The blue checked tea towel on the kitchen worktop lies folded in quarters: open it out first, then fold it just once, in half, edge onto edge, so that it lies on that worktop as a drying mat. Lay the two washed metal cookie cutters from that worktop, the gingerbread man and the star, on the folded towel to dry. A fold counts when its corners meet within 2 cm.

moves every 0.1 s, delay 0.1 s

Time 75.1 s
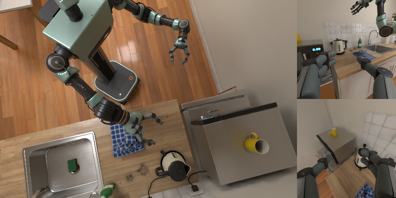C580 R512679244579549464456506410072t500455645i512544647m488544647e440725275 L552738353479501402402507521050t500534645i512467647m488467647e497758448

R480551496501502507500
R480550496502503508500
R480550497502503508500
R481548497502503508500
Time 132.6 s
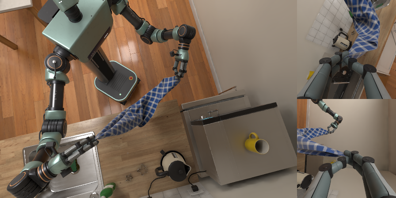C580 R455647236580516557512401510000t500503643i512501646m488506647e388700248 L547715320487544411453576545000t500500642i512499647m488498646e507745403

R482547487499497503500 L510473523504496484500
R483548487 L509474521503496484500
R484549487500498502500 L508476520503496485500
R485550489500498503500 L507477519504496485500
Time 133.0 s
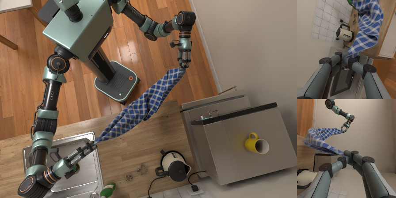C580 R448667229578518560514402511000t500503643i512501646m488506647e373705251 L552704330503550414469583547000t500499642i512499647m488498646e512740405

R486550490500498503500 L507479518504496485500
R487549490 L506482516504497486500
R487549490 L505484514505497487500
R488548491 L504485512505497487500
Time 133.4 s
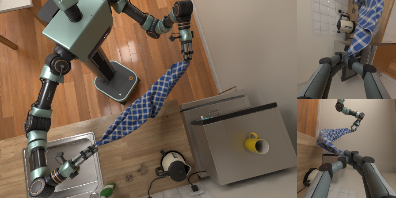C580 R442688224576520562517402511000t500503643i512501646m488506647e363706254 L555696337518553417484585551000t500499642i512499647m488498646e516735406

R488542493500500501500 L502488509505497488500
R490534494500501501500 L501492507505497489500
R492526496499502501500 L501494506505497491500
R496514500
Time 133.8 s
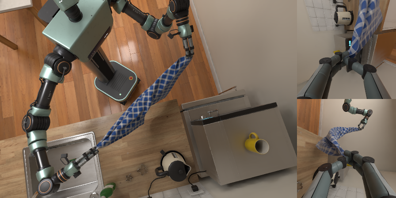C580 R438707219576520561517402510000t500503643i512501646m488506647e360708255 L557691340531555422496582557000t500499642i512499647m488498647e516733403

L500498503501500498500
hold
hold
hold
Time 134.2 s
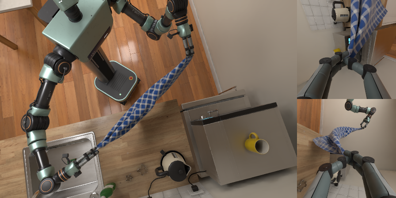C580 R437711218577521560518402511000t500503643i512501646m488506647e359708255 L557690341534556424499581559000t500499642i512499647m488498647e516732401

R498499502
hold
hold
hold
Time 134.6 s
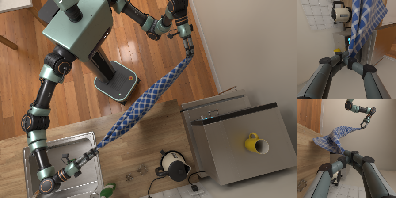C580 R437711218577521560518402511000t500503643i512501646m488506647e360708255 L557690341534556424499581559000t500499642i512499647m488498647e516732401

hold
hold
hold
hold
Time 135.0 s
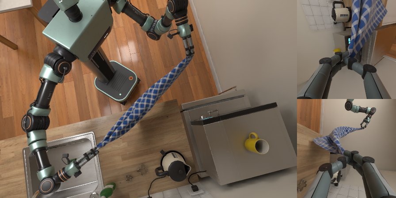C580 R437711218577521560518402511000t500503643i512501646m488506647e360708255 L557690341534556424499581559000t500499642i512499647m488498647e516732401

hold
hold
hold
hold
hold
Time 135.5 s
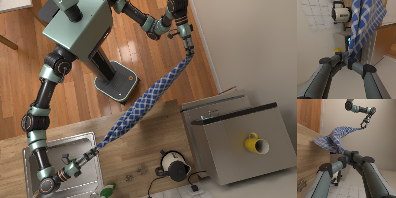C580 R437711218577521560518402511000t500503643i512501646m488506647e360708255 L557690341534556424499581559000t500499642i512499647m488498647e516732401

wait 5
R499502503e503508499 L499503502e500504499
R499510503e503515499 L499510502e500511499
R499519503e503522500 L500519502e499519499
R499524503e502525500 L500524502e498524500
R499526503e502526500 L500527502e498527501
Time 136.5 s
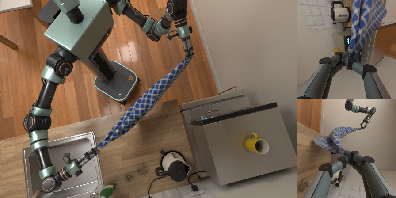C580 R437717218577521560518402511000t500503643i512501646m488506647e360715255 L557696341534556424499581559000t500499642i512499647m488498647e516739401

R499525503500500500500e502526500 L500526502e498526500
R499521503e502524500 L499521502e499522499
R499520503e502523500 L499520503e499521499
R499518503e502522500 L499518502e500520499
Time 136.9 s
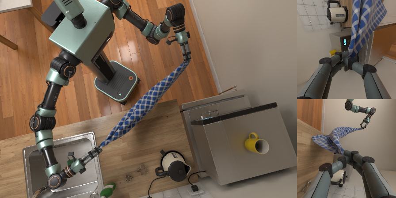C580 R437727218577521561518402511000t500503643i512501646m488506647e360723256 L557706341534556424499581559000t500499642i512499647m488498647e515747402

R499513503e502522499 L500515502e502516497
R499505503
hold
hold
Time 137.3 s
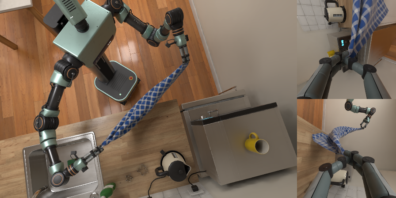C580 R437733218577521561518402511000t500503643i512501646m488506647e360730255 L557712341534556424499581559000t500499642i512499647m488498647e516754401

hold
hold
hold
hold
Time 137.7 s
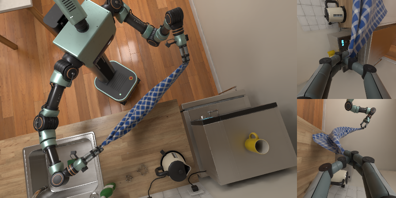C580 R437732218577521560518402511000t500503643i512501646m488506647e360730255 L557712341534556424499581559000t500499642i512499647m488498647e516754401

hold
hold
hold
hold
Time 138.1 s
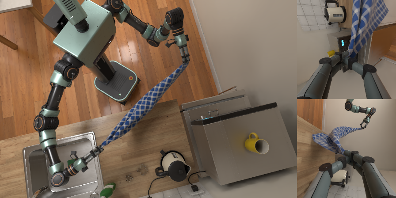C580 R437732218577521561518402511000t500503643i512501646m488506647e360730255 L557712341534556424499581559000t500499642i512499647m488498647e516754401

hold
hold
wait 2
R499501500499501501500 L502500491498501500500
R500505498498503502500 L505500480497502500500
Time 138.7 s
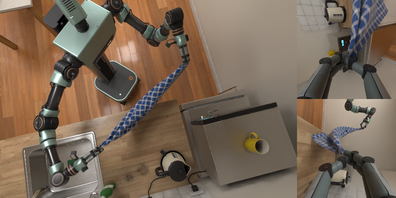C580 R437732218577521560518402511000t500503643i512501646m488506647e360730255 L557712340534556424499581559000t500499642i512499647m488498647e516754401

R499509495498504503500 L507500472497502500500
R498511494498505503500 L507499471497502500500
R498514491497506503500 L507500470496502500500
R498517490496507503500 L507500472
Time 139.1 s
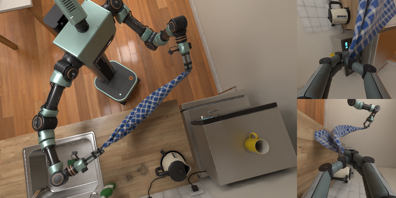C580 R437737215580525555522403512000t500503643i512501646m488506647e358729256 L560712328531553421500583555000t500499642i512499647m488498647e513753394

R498520488496508502500 L507500472497501499500
R498522487497508502500 L506500471497501499500
R498524485497509502500 L506502471498501500500
R498525484496510503500 L506503471498501500500
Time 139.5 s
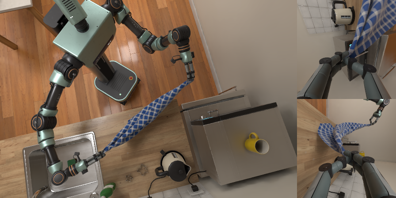C580 R437746209584530545527405514000t500503643i512501646m488506647e357729256 L563713315529550418501585552000t500499642i512499647m488498647e510750387

R498526484496510503500i500475484 L506504471498501499500
R498524485496509502500 L505506472498501499500
R498524485496510501500 L505507472
R498523486496510502500 L504507472499501500500
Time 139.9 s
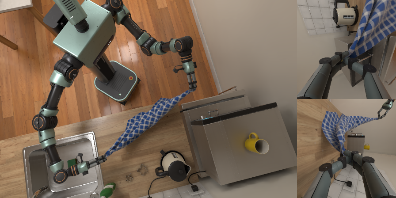C580 R436757201588535532532406515000t500503643i512502646m488506647e357732257 L566716302528549417502586551000t500499642i512499647m488498647e507747381

R498522487497509502500 L504508472
R498519489497508501500 L504510473498500499500
R499515491497507500500 L504511474498500499500
R499513493498506501500 L503511475
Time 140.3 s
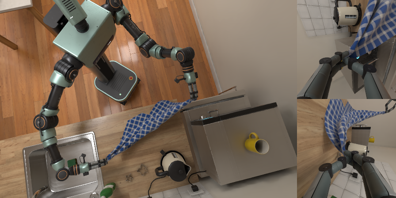C580 R436767194591537519535408515000t500503643i512502646m488506647e356734258 L568720289527548416502587550000t500499642i512499647m488498647e505743377

R499509495499505500500 L503510477
R499505498499503500500 L502509481
R499501500499502500500 L501505490499500499500
L500501498
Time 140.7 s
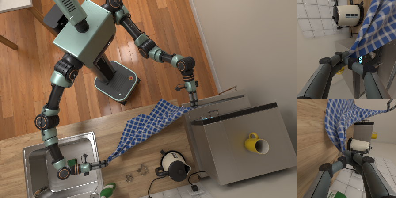C580 R436771191592538514536408514000t500503643i512502646m488506647e357737258 L570724280527547416503587550000t500499642i512499647m488498647e503740374

hold
R499498503500500500500 L499498503499500500500
hold
hold
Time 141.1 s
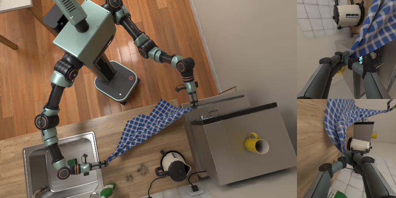C580 R436771191592538513536408514000t500503643i512502646m488506647e356736259 L570724279527546416503587549000t500499642i512499647m488498647e503740374

hold
R499498503
L500499503
hold
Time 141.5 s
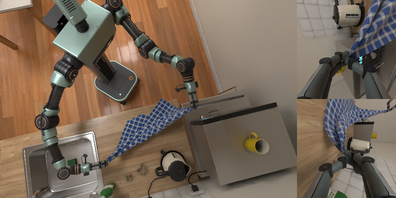C580 R436771191592538513536408514000t500503643i512502646m488506647e357737259 L570725279527546416503587549000t500499642i512499647m488498647e503740374

hold
L500498502
hold
hold
hold
